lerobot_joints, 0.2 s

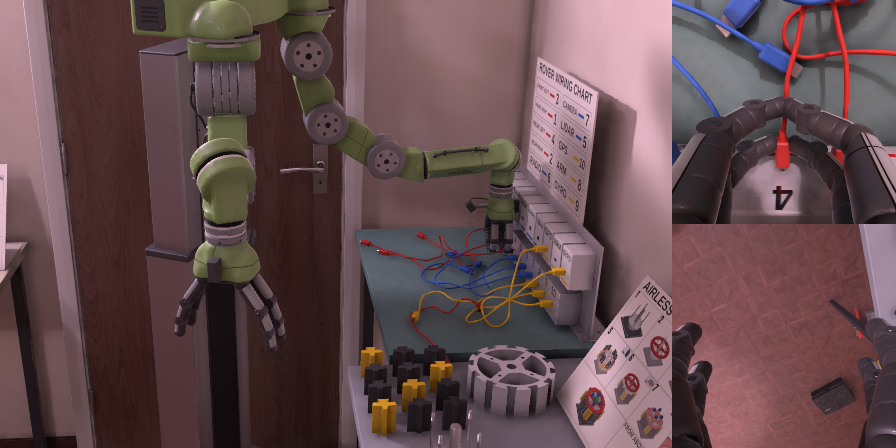R joints 63 6 87 23 111 158 44, 295 -619 297, 0 0 -100, 100 7 0, 126, tips 18 -74 147, 18 74 147, -18 74 147, -18 -74 147. L joints 29 16 29 50 38 -115 -56, 516 436 48, 1 1 -100, -42 91 0, 0, tips 18 3 144, 18 -4 145, -18 -12 146, -18 10 146. Torso joints 822. Base. Camera 847 -1629 918, -33 87 -37, 93 36 1
{"right_j1.pos": 62.8, "right_j2.pos": 5.6, "right_j3.pos": 87.4, "right_j4.pos": 23.5, "right_j5.pos": 111.0, "right_j6.pos": 158.3, "right_j7.pos": 44.1, "right_grip.pos": 100, "right_thumb_x.pos": 18.4, "right_thumb_y.pos": -73.8, "right_thumb_z.pos": 146.7, "right_index_x.pos": 18.4, "right_index_y.pos": 73.7, "right_index_z.pos": 146.7, "right_middle_x.pos": -18.4, "right_middle_y.pos": 73.7, "right_middle_z.pos": 146.7, "right_ring_x.pos": -18.4, "right_ring_y.pos": -73.7, "right_ring_z.pos": 146.7, "left_j1.pos": 28.8, "left_j2.pos": 15.6, "left_j3.pos": 28.5, "left_j4.pos": 50.2, "left_j5.pos": 38.0, "left_j6.pos": -114.8, "left_j7.pos": -55.8, "left_grip.pos": 0, "left_thumb_x.pos": 18.4, "left_thumb_y.pos": 3.3, "left_thumb_z.pos": 144.4, "left_index_x.pos": 18.4, "left_index_y.pos": -3.6, "left_index_z.pos": 145.4, "left_middle_x.pos": -18.4, "left_middle_y.pos": -11.8, "left_middle_z.pos": 146.0, "left_ring_x.pos": -18.4, "left_ring_y.pos": 10.3, "left_ring_z.pos": 146.4, "t1.pos": 822.1, "forward.pos": 0.0, "left.pos": 0.0, "turn_left.pos": 0.0}

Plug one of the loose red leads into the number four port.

{"right_j1.pos": 62.5, "right_j2.pos": 5.5, "right_j3.pos": 87.5, "right_j4.pos": 23.5, "right_j5.pos": 110.8, "right_j6.pos": 158.4, "right_j7.pos": 44.3, "right_grip.pos": 100, "right_thumb_x.pos": 18.4, "right_thumb_y.pos": -73.8, "right_thumb_z.pos": 146.7, "right_index_x.pos": 18.4, "right_index_y.pos": 73.6, "right_index_z.pos": 146.7, "right_middle_x.pos": -18.4, "right_middle_y.pos": 73.6, "right_middle_z.pos": 146.7, "right_ring_x.pos": -18.4, "right_ring_y.pos": -73.6, "right_ring_z.pos": 146.7, "left_j1.pos": 28.7, "left_j2.pos": 17.0, "left_j3.pos": 27.9, "left_j4.pos": 49.5, "left_j5.pos": 37.7, "left_j6.pos": -113.8, "left_j7.pos": -56.1, "left_grip.pos": 0, "left_thumb_x.pos": 18.4, "left_thumb_y.pos": -21.4, "left_thumb_z.pos": 127.6, "left_index_x.pos": 18.4, "left_index_y.pos": 33.7, "left_index_z.pos": 115.8, "left_middle_x.pos": -18.4, "left_middle_y.pos": 29.9, "left_middle_z.pos": 116.9, "left_ring_x.pos": -18.4, "left_ring_y.pos": -31.4, "left_ring_z.pos": 115.9, "t1.pos": 822.1, "forward.pos": 0.2, "left.pos": 0.1, "turn_left.pos": 0.0}
